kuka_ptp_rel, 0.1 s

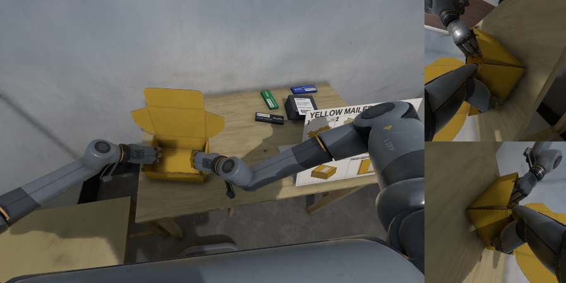R joints 63 50 -113 111 -25 -43 57, 475 -18 43, 66 -13 -74, 20 98 0, 4, tips 15 37 122, 24 57 123, 6 58 123, -14 59 121. L joints 19 63 -52 88 -59 31 51, 523 197 29, 57 -10 -82, 17 98 0, 3, tips 15 -32 124, 24 -51 123, 6 -52 123, -13 -53 120. Torso joints 698. Base. Head -6 54. Camera 121 -8 663, 58 -6 -81, -10 -99 0

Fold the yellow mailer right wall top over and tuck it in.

R: PTP_REL {A1 -0.07, A2 0.09, A3 0.01, A4 0.02, A5 -0.11, A6 0.04, A7 0.02}
R: GRIP(0.0)
R: SET_thumb({thumb_x 0.6, thumb_y 2.1, thumb_z -1.9})
R: SET_index({index_x 0.0, index_y -2.3, index_z -1.8})
R: SET_middle({middle_x 0.0, middle_y -1.7, middle_z -1.1})
R: SET_ring({ring_x 0.2, ring_y -1.3, ring_z 0.3})
L: GRIP(0.0)
